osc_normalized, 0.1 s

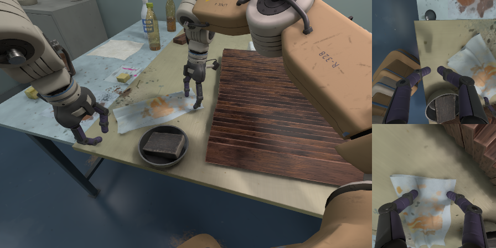R 541 -297 796, -1 11 -99, -99 10 2, 60, tips 0 -42 145, 0 34 146. L 484 18 838, 14 -12 -98, 68 -71 18, 12, tips 0 15 146, 0 -14 146. Camera 119 -40 1178, 61 -34 -72, -48 -88 0

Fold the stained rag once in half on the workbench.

[-0.014, 0.003, 0.000, 0.000, 0.000, 0.000, -0.11, 0.000, 0.000, 0.000, 0.000, 0.000, 0.000, 0.000, 0.000, 0.000, 0.000, 0.000, 0.000, 0.81, 0.000, 0.000, 0.000, 0.000, 0.000, 0.000]
